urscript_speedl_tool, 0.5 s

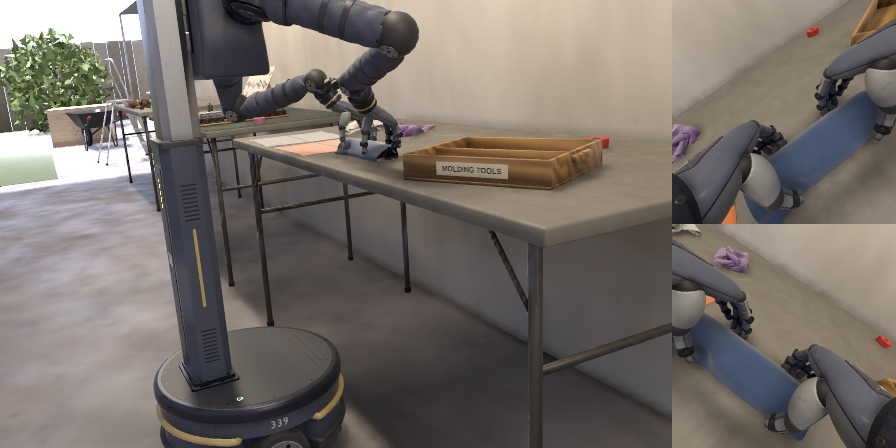R 95 252 1808, -11 98 18, 84 -1 55, 68, tips 15 5 125, 21 88 126, 4 89 125, -12 89 121, -27 91 109. L 47 251 1923, 4 98 -20, -97 -1 -22, 68, tips 15 -5 124, 21 -88 126, 3 -89 126, -13 -89 121, -27 -90 109. Base. Camera 1086, -2 25 97, 100 8 0

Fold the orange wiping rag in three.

speedl(in_tool([0.015, -0.001, -0.060, 0.00, 0.00, 0.00]), a=5) # right
rq_move(55) # right
set_thumb([0.000, -0.002, 0.000]) # right
set_index([0.000, 0.005, 0.000]) # right
set_middle([0.000, 0.002, 0.000]) # right
set_ring([0.000, 0.005, 0.000]) # right
set_little([0.000, 0.002, -0.003]) # right
speedl(in_tool([0.013, 0.000, -0.059, 0.00, 0.00, 0.00]), a=5) # left
rq_move(54) # left
set_thumb([0.000, 0.002, 0.000]) # left
set_index([0.000, -0.003, 0.000]) # left
set_middle([0.000, -0.005, 0.000]) # left
set_ring([0.000, -0.002, 0.000]) # left
set_little([0.000, -0.003, -0.001]) # left
set_base([0.000, 0.000, 0.000])
